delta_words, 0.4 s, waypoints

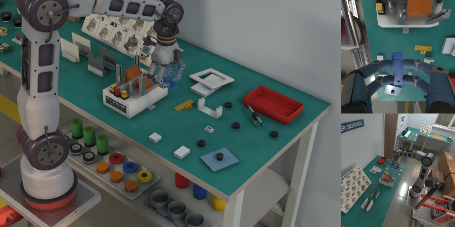R 5 941 1434, 0 100 0, 64 0 77, 17, tips 18 -17 130, 18 15 130, -18 16 130, -18 -16 130. Base. Camera 1100, 1 59 80, 100 -2 0

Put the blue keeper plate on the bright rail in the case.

R left 131 down 5 away 88 cw 3 close 15t500501500i500496498m500497499r500505498 B500500500
